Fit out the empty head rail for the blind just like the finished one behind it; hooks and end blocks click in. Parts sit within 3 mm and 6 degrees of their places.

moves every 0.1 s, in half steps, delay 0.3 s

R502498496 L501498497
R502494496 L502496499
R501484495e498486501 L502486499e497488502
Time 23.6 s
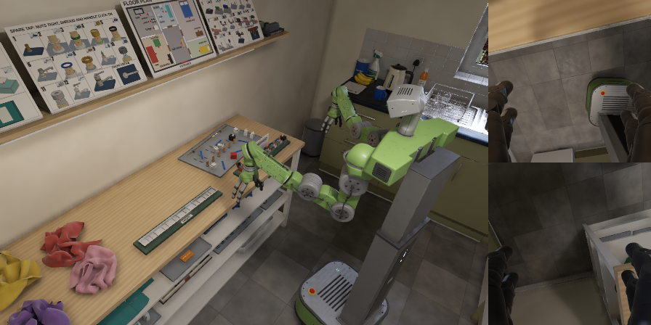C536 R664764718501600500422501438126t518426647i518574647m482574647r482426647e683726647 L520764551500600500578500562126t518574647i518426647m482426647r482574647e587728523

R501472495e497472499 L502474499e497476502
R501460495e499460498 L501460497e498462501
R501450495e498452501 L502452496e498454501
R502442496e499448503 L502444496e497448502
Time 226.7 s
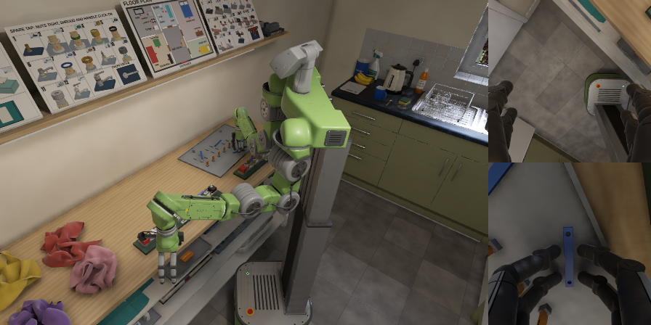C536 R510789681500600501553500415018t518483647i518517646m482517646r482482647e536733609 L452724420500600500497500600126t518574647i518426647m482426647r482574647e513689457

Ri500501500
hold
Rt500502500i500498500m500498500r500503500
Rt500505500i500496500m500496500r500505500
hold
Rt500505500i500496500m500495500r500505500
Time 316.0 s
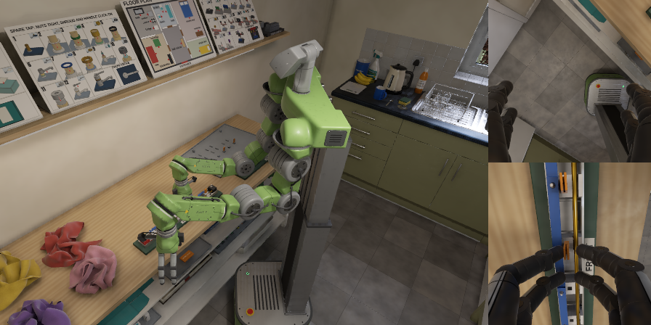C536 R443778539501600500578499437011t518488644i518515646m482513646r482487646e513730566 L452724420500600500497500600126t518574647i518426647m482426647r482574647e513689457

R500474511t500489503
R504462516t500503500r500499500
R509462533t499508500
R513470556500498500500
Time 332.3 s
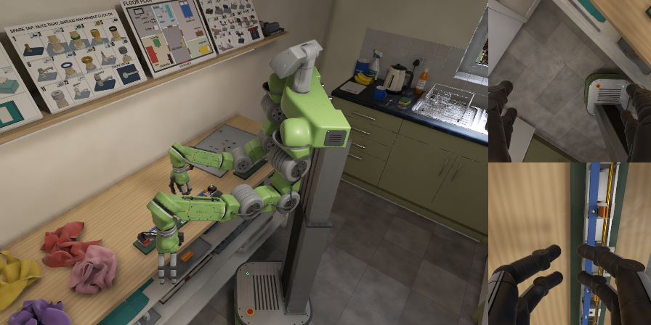C536 R439770555499600500580501441018t518483647i518517647m482516646r482483646e511727569 L452724420500600500497500600126t518574647i518426647m482426647r482574647e513689457

R533502619501496499500
R533504616
R533504619501496499500
R530502619
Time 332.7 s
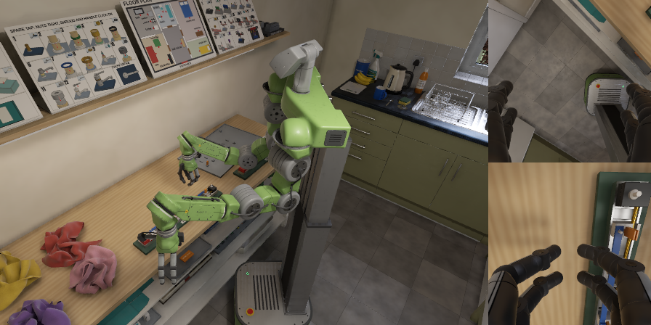C536 R446770580499600500582501443018t518483647i518517647m482516646r482483646e519729578 L452724420500600500497500600126t518574647i518426647m482426647r482574647e513689457

R530502619501496499500
R532504620
R531506616503496500500
R528506607
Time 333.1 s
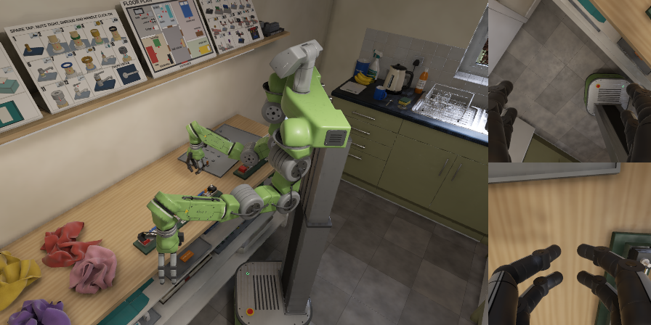C536 R452771605499600500583501445018t518483647i518517647m482516646r482483646e524729584 L452724420500600500497500600126t518574647i518426647m482426647r482574647e513689457

R524510592503498500500
R520518566501498499500
R512518540
R506512519
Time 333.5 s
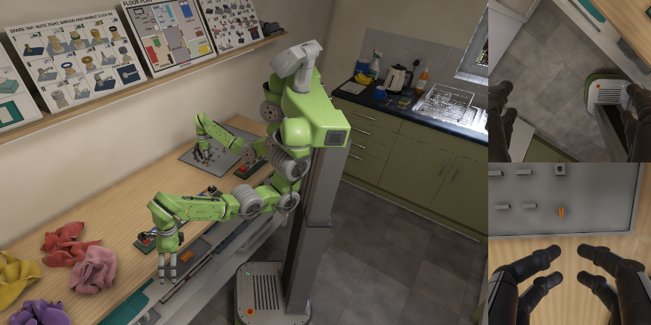C536 R458772629499600500585501447018t518483647i518517647m482516646r482483646e524728591 L452724420500600500497500600126t518574647i518426647m482426647r482574647e513689457

R503506506
hold
hold
hold
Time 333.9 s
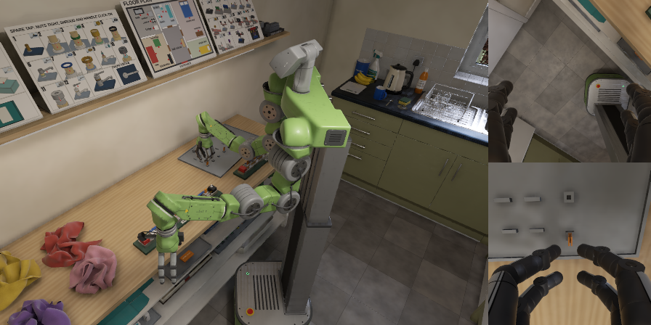C536 R460776637500600500585500448018t518483647i518517647m482516646r482483646e523728594 L452724420500600500497500600126t518574647i518426647m482426647r482574647e513689457

hold
hold
R501500499
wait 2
R503500500
R504508499
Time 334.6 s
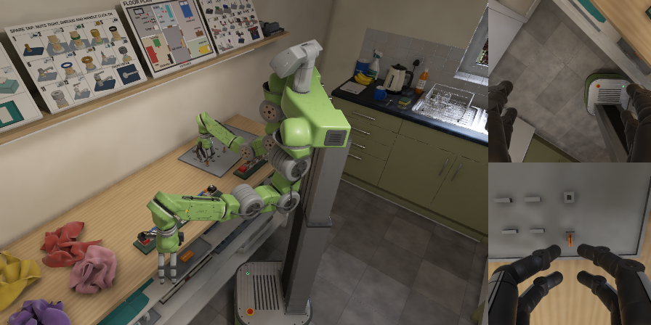C536 R460776636500600501585501448018t518483647i518517647m482516646r482483646e523728594 L452724420500600500497500600126t518574647i518426647m482426647r482574647e513689457

R504518499
R503528500
R501534501501502501500
R501530501
R501520499
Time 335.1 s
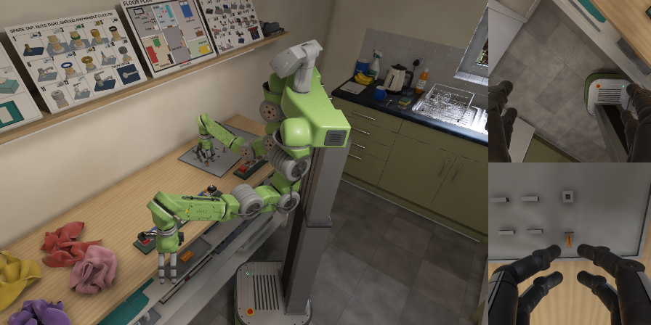C536 R461777636500600501585500447018t518483647i518517647m482516646r482483646e523729594 L452724420500600500497500600126t518574647i518426647m482426647r482574647e513689457

R501510499500500500500
R503502500
hold
hold
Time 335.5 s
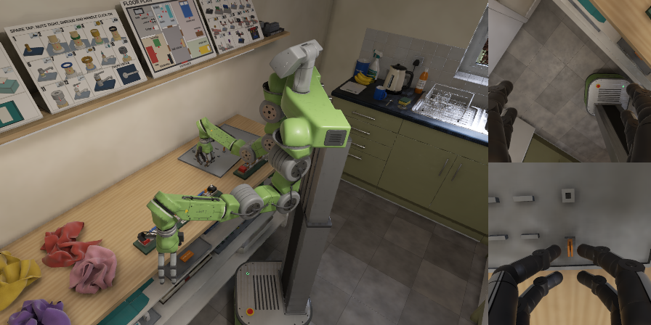C536 R460784636500600501585501447018t518483647i518517647m482517646r482483646e524731593 L452724420500600500497500600126t518574647i518426647m482426647r482574647e513689457

Rt500503500i500497500m500498500r500502500
Rt500505500i500495500m500495500r500504500
Rt500505500i500495500
Rt500505500i500494500m500495500r500504500
Rt500505500i500494500m500495500r500504500
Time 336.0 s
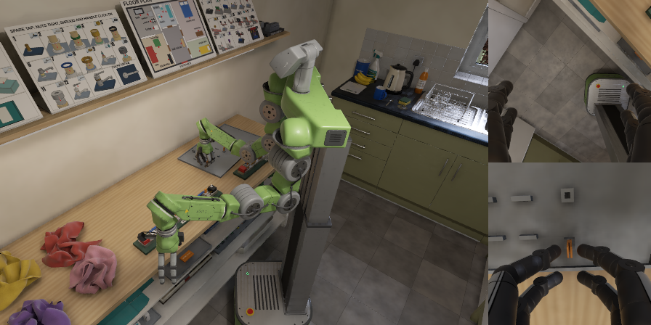C536 R461785636500600501585501447017t518483647i518516647m482516646r482484646e524731593 L452724420500600500497500600126t518574647i518426647m482426647r482574647e513689457

Rt500505500i500494500m500495500r500504500
Rt500503500i500499499m500495500r500504500
Rt500499500m500495500r500504500
Rt500499499i500499499r500504500
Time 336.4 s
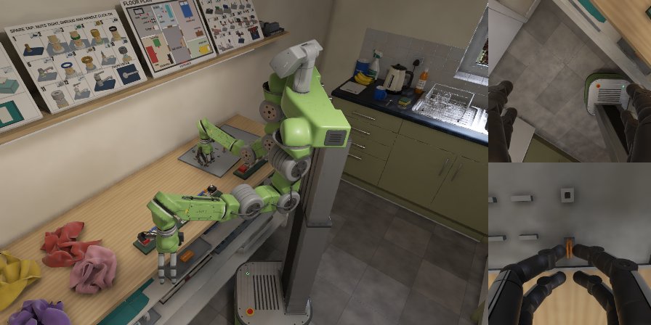C536 R460785636500600501585501447005t518490647i518510647m482511647r482488646e524731593 L452724420500600500497500600126t518574647i518426647m482426647r482574647e513689457

Rr500505500
Rt500513495i500484493m500485492r500514493
Rt500523488i500470482m500471481r500528482
Rt500530481i500461471m500461469r500538470
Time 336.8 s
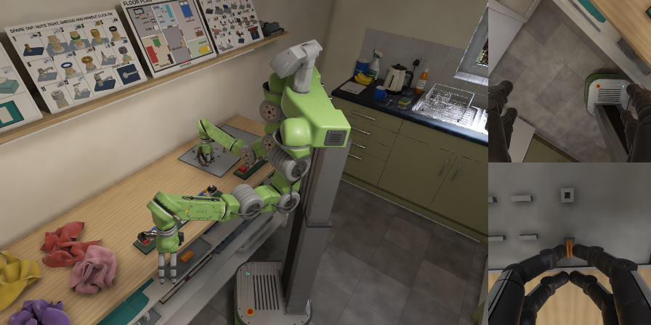C536 R461785636500600501585501447005t518490647i518510647m482506647r482492647e524731593 L452724420500600500497500600126t518574647i518426647m482426647r482574647e513689457

Rt500528482i500461471m500462471r500536472
Rt500527483i500461472r500536473
hold
hold
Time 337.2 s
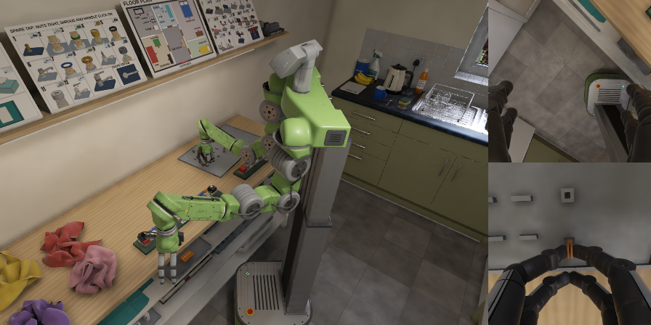C536 R460785636500600501585501447000t518493646i518509646m482505646r482495646e524731593 L452724420500600500497500600126t518574647i518426647m482426647r482574647e513689457

hold
R503492500
R503484500
R503472497
R502464493
R495460480
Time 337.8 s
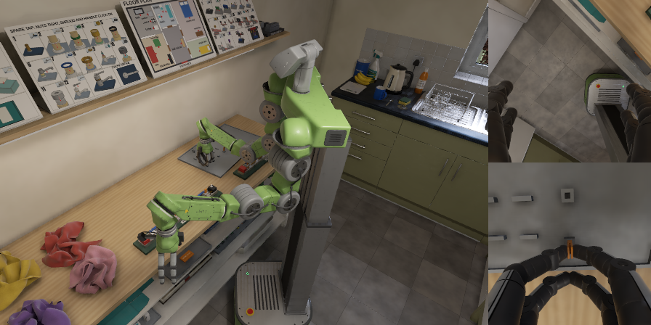C536 R461784636500600501585501447000t518493645i518509646m482504646r482495645e524731593 L452724420500600500497500600126t518574647i518426647m482426647r482574647e513689457

R490462460
R482470433500502500500
R474482410
R468490397499502499500
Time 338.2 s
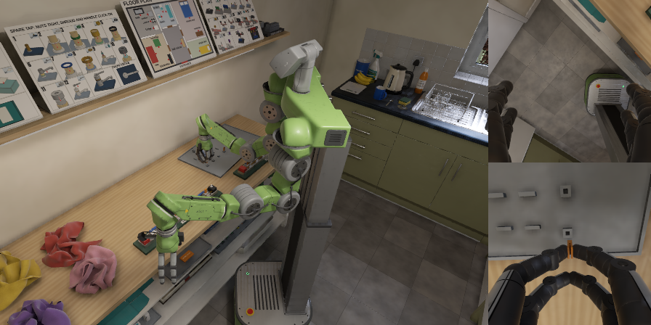C536 R460777634499600501585501447000t518493645i518509646m482504646r482495645e524729593 L452724420500600500497500600126t518574647i518426647m482426647r482574647e513689457

R465494391499504499500
R465494388
R467494387499502501500
R467494387499502501500
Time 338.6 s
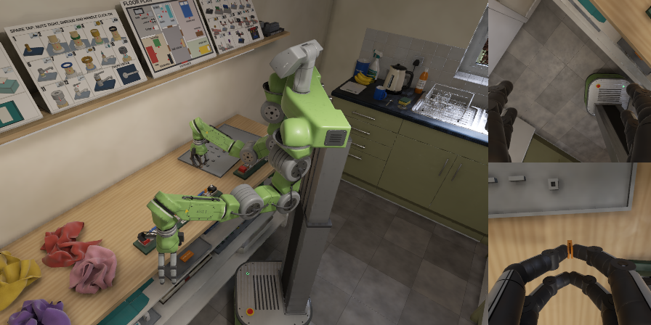C536 R453773613500600502584501445000t518493645i518509646m482504646r482495645e524729587 L452724420500600500497500600126t518574647i518426647m482426647r482574647e513689457

R465492388497504500500
R467494387
R467494387499502501500
R468494388499502501500
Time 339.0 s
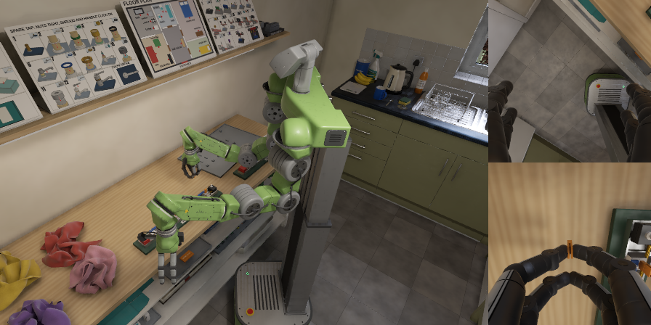C536 R445772589500600502583501444000t518493645i518509646m482504646r482495645e520729581 L452724420500600500497500600126t518574647i518426647m482426647r482574647e513689457

R465494391499502501500
R464494389499502501500
R464494387497504503500
R465494385
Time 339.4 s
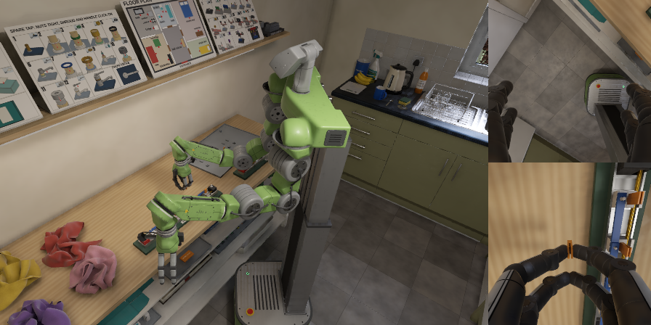C536 R438771567500600502581501442000t518493645i518509646m482504646r482495645e512727574 L452724420500600500497500600126t518574647i518426647m482426647r482574647e513689457

R467494384499502501500
R467494384499502501500
R468496388
R471502404496502501500
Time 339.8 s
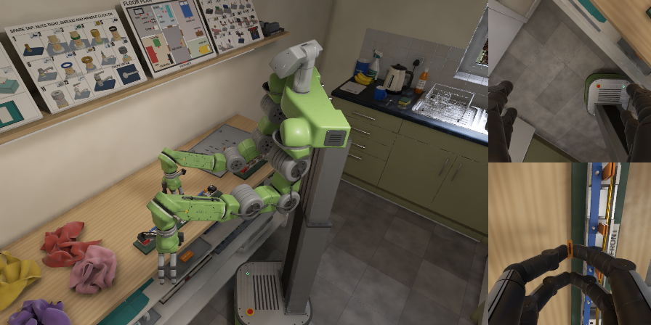C536 R429770540500600502580501440000t518493645i518509646m482504646r482495645e502724564 L452724420500600500497500600126t518574647i518426647m482426647r482574647e513689457

R476508427
R485512454497502503500
R493514474
R498514491
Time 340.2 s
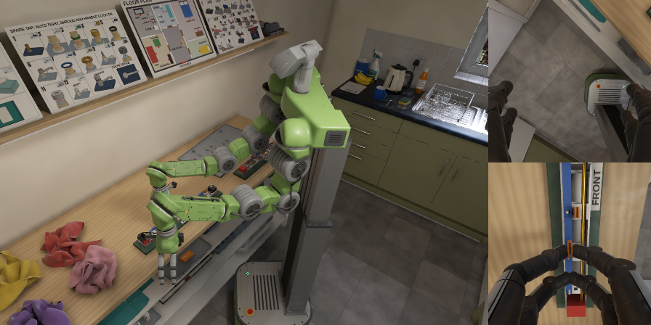C536 R422771517501600502579500439000t518493645i518509646m482504646r482495645e492715551 L452724420500600500497500600126t518574647i518426647m482426647r482574647e513689457

R500508500
R503504503
hold
hold
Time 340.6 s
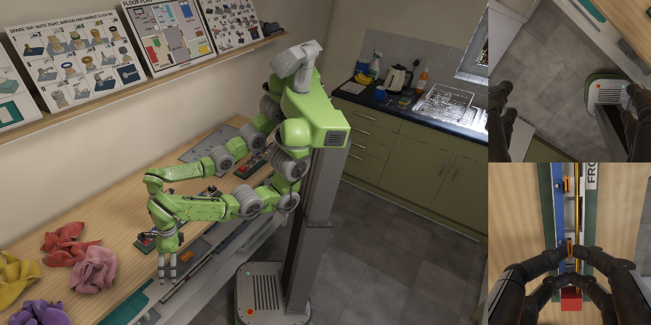C536 R420773511500600502579501438000t518493645i518509646m482504646r482495645e488711547 L452724420500600500497500600126t518574647i518426647m482426647r482574647e514689457

hold
hold
Rt500526484i500460471
R501496504
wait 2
R503498503
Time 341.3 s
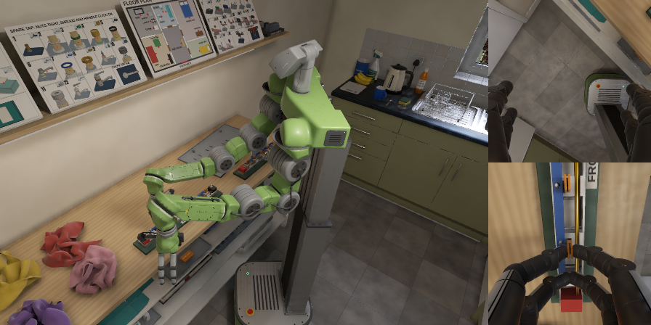C536 R420774511500600501579501438000t518493645i518509646m482504646r482495645e489711547 L452724420500600500497500600126t518574647i518426647m482426647r482574647e513689457

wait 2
R504500504500502500500
R505504506499504499500
R504506504
R503506503
R501506501
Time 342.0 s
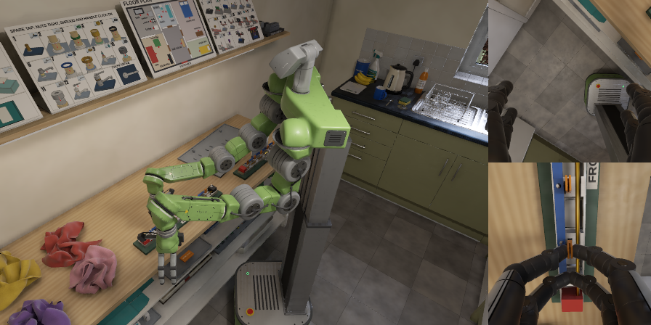C536 R420774511500600501579501438000t518493645i518508646m482504646r482495645e489711547 L452724420500600500497500600126t518574647i518426647m482426647r482574647e513689457

R503506500
R501508501499500501500
R503508503
R503508503
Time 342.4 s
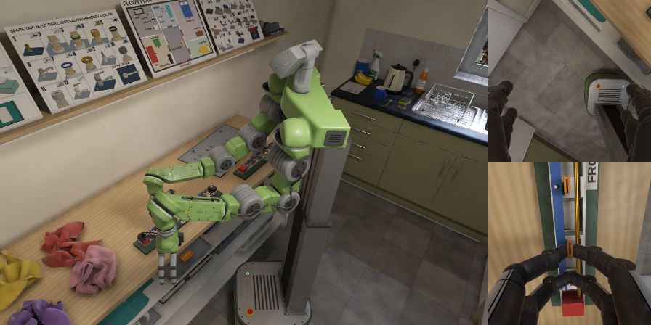C536 R420776512501600501578500437000t518493645i518508646m482504646r482495645e489711548 L452724420500600500497500600126t518574647i518426647m482426647r482574647e513689457

R503506503
hold
hold
hold
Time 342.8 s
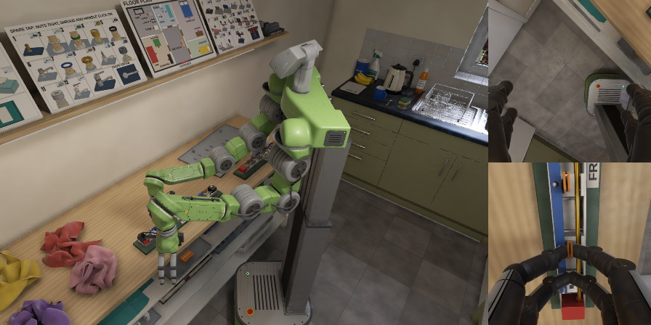C536 R420778511500600500578500437000t518493645i518508646m482504646r482495645e489712548 L452724420500600500497500600126t518574647i518426647m482426647r482574647e513689457

Rt500514493i500477488m500479488r500520489
Rt500499500i500499500m500499500r500501500
Ri500501500m500501500r500499500
Rt500499500i500501500m500501500r500499500
Rt500498500i500501500m500501499r500499499
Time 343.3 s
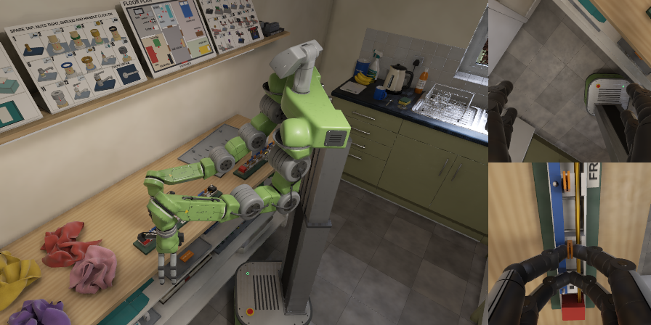C536 R420778512500600500578500437000t518493646i518509646m482504646r482495645e489712548 L452724420500600500497500600126t518574647i518426647m482426647r482574647e513689457

Rt500497500i500502499m500502499r500498499
R504502502t500490501i500507500m500509500r500493500
Rt500488502i500508500r500492501
Rt500486502i500505500m500508501r500493501
Rt500487503i500501500r500496501
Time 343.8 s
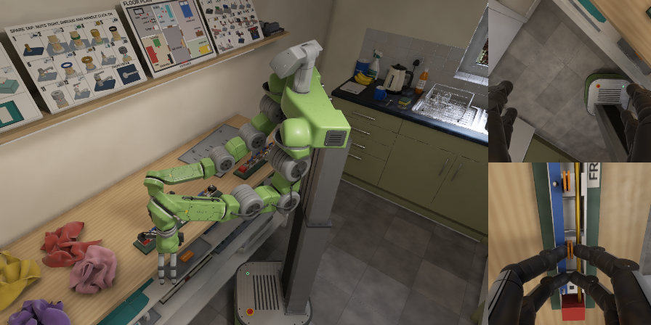C536 R420778512500600500578500437004t518492644i518512646m482508646r482492645e489712548 L452724420500600500497500600126t518574647i518426647m482426647r482574647e513689457

R500498506t500487503
R500492506t500488504
R500482508t500488504r500499500
R504466510t500504500
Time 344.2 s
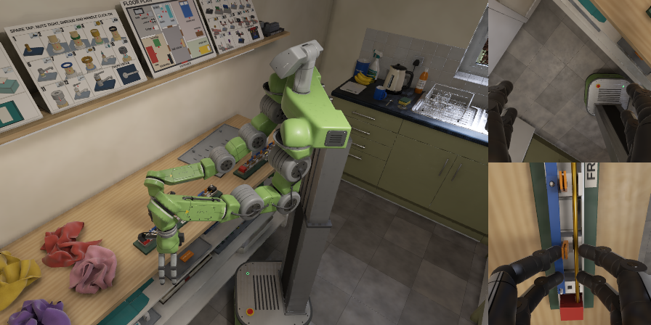C536 R421778511500600500578500437016t518485644i518518646m482516646r482484646e489712548 L452724420500600500497500600126t518574647i518426647m482426647r482574647e513689457

R512460525t500508499
R521464546t500508499
R531476572501498499500
R537488596501496499500
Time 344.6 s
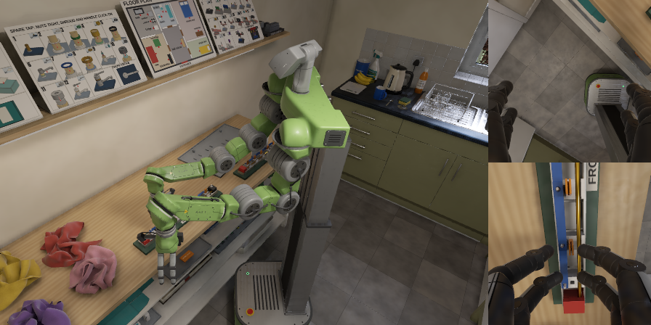C536 R420774512500600500578500437026t518475648i518517646m482516646r482483647e489712548 L451724420500600500497500600126t518574647i518426647m482426647r482574647e513689457

R542496614
R546502621501498499500
R546504621501496499500
R543504621
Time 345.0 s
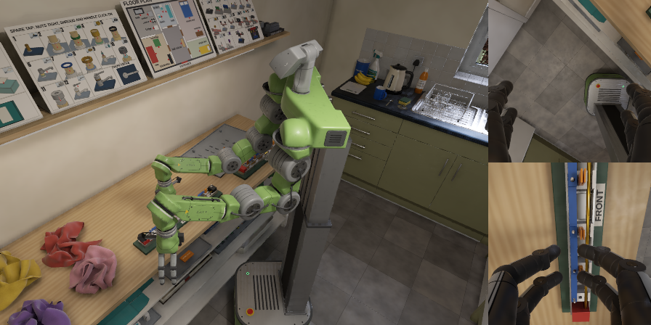C536 R427769529499600500579500438018t518483647i518517646m482516646r482483646e496719557 L452724420500600500497500600126t518574647i518426647m482426647r482574647e513689457

R543504621501498499500
R543506621503496497500
R544506622503496497500
R546502621
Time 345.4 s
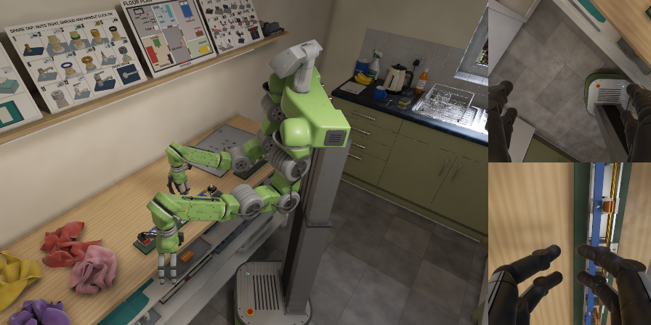C536 R436769552499600500580501440018t518483647i518517646m482516646r482483646e509727569 L452724420500600500497500600126t518574647i518426647m482426647r482574647e513689457

R546500621501498499500
R544502622501496499500
R544506622
R546508621501496499500
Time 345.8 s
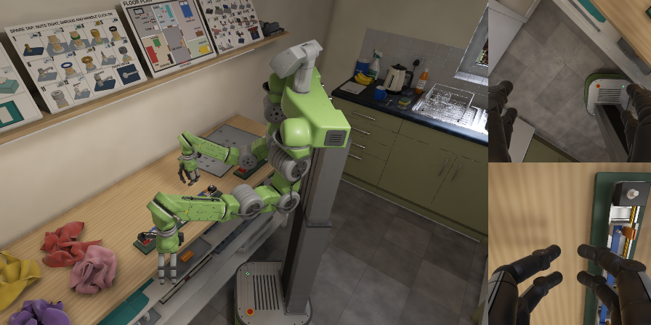C536 R446770580499600500581500441018t518483647i518517646m482516646r482483646e519729578 L452724420500600500497500600126t518574647i518426647m482426647r482574647e513689457

R547506619
R545502619503498500500
R545500619503496500500
R549502618
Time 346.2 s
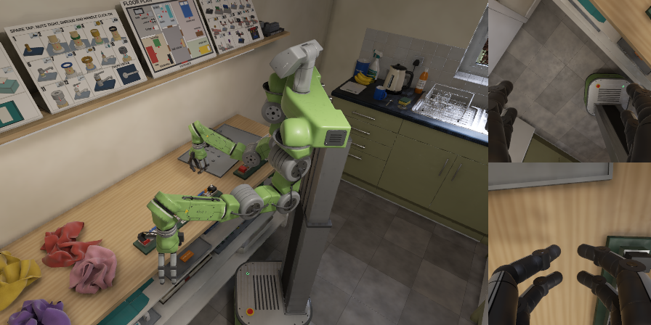C536 R456771606499600499583500444018t518483647i518517646m482516646r482483646e526729584 L452724420500600500497500600126t518574647i518426647m482426647r482574647e513689457

R550504617
R549504618504496499500
R549502618
R549500618501496499500
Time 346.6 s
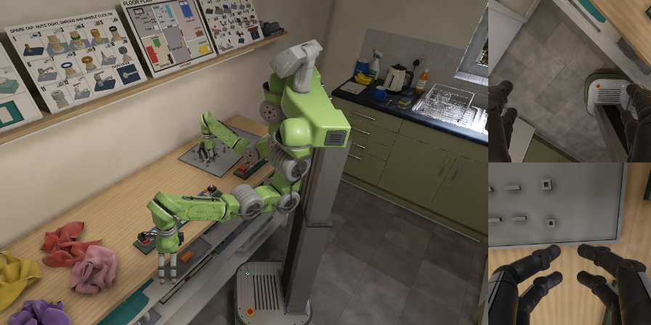C536 R466772631499600500584500445018t518483647i518517646m482516646r482483646e528728589 L452724420500600500497500600126t518574647i518426647m482426647r482574647e513689457

R548502614
R546506607503498500500
R542508589503498500500
R534512569503498500500
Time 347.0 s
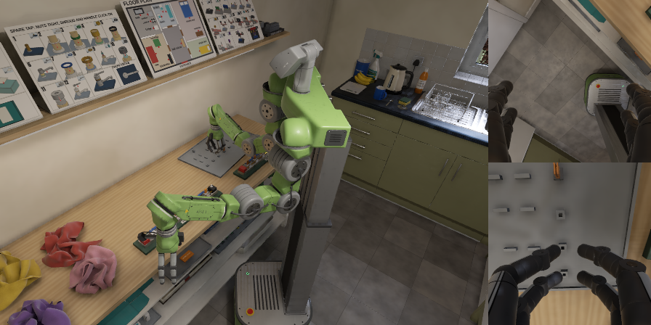C536 R476772656500600500585500447018t518483647i518517646m482516646r482483646e527726599 L452724420500600500497500600126t518574647i518426647m482426647r482574647e513689457

R522514545
R510512520
R505508506
hold
